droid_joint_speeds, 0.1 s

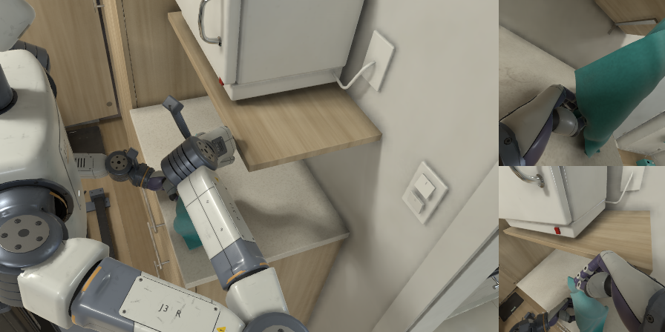R joints 80 43 -80 140 47 -56 109, 387 43 1143, -15 69 -71, 98 22 0, 0, tips 15 43 125, 22 50 125, 3 50 127, -13 47 122, -27 49 109. L joints -32 13 -9 119 70 -23 11, 372 70 890, 26 -91 -31, -96 -28 0, 0, tips 16 -44 121, 21 -59 125, 4 -58 124, -12 -55 122, -28 -57 110. Torso joints 773. Base. Camera 196 -584 1778, 31 61 -73, 93 -37 8

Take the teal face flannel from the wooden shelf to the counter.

[0.00, -0.01, 0.00, -0.01, 0.00, 0.00, 0.00, 1.00, 0.000, 0.000, 0.000, 0.000, 0.000, 0.000, 0.000, 0.000, 0.000, 0.000, 0.000, 0.000, 0.000, 0.000, 0.000, 0.11, 0.17, 0.27, 0.15, -0.32, -0.46, 0.44, 1.00, 0.000, 0.000, 0.000, 0.000, 0.000, 0.000, 0.000, 0.000, 0.000, 0.000, 0.000, 0.000, 0.000, 0.000, 0.000, 0.000, 0.000, 0.000, 0.00]
